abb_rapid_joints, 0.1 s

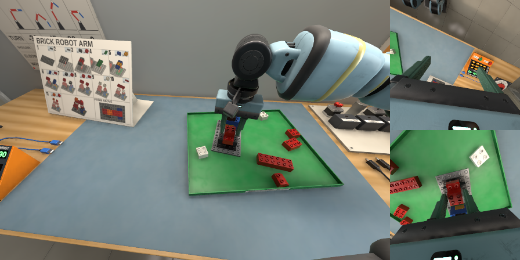R joints 138 35 -90 102 100 -94 88, 520 -145 75, 1 0 -100, 34 94 0, 37. L joints 50 136 20 110 -35 101 -151, 334 350 319, 0 0 -100, 0 100 0, 110. Torso joints 246. Base. Head -5 45. Camera 243 -7 366, 70 -6 -71, -9 -100 0
T_ROB_R: MoveAbsJ [137.8,34.8,-90.2,102.4,100.0,-93.8,88.1], vmax, fine, tool0;
T_ROB_R: g_MoveTo 37.5;
T_ROB_L: MoveAbsJ [49.6,135.8,20.2,109.7,-34.7,100.5,-151.5], vmax, fine, tool0;
T_ROB_L: g_MoveTo 110.0;
Set_torso [246.4];
Set_base [0.0,0.0,0.0];
Set_head [-5.2,45.2];

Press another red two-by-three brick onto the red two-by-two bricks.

T_ROB_R: MoveAbsJ [137.9,34.8,-90.0,102.3,100.2,-94.0,88.0], vmax, fine, tool0;
T_ROB_R: g_MoveTo 45.5;
Set_base [0.1,0.0,0.0];
